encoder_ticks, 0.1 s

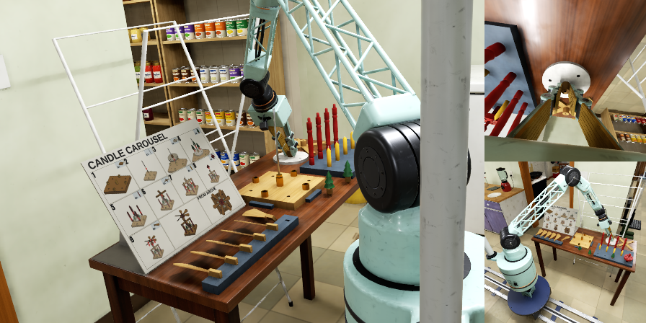R joints 53 50 92 -58 29 -79, 498 -854 42, -13 -51 -85, 97 -24 0, 20. Torso joints 25. Base. Camera -14 801 579, 37 -87 -31, -93 -36 -11
2651,2619,3096,1387,2378,1145,20,25,0,0,2048

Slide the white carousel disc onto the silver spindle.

2645,2597,3104,1408,2389,1126,0,25,0,0,2048
